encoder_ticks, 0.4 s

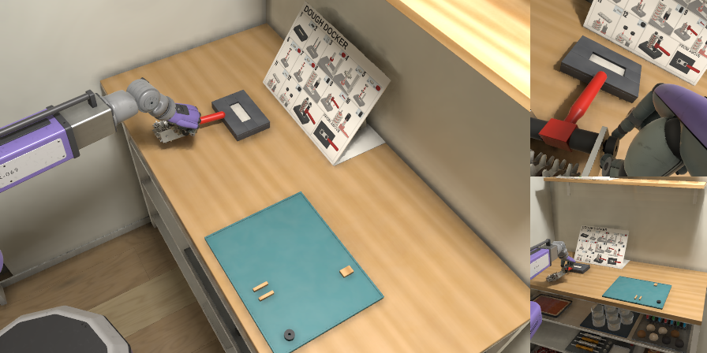R joints 4 86 84 -5 -52 27, 721 -39 84, 1 19 -98, 90 -43 -7, 3, tips 15 30 121, 16 64 123, 7 33 70, -8 29 63, -16 30 56. Torso joints 708. Base. Camera 133 -940 1172, 45 44 -78, 70 -71 0
2096,3024,84,1991,1456,2352,3,15,30,121,16,64,123,7,33,70,-8,29,63,-16,30,56,708,0,0,2048

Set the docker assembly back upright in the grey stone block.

2023,3055,108,1816,1354,2422,0,16,44,117,18,51,119,7,33,70,-8,29,62,-16,30,57,708,0,0,2048
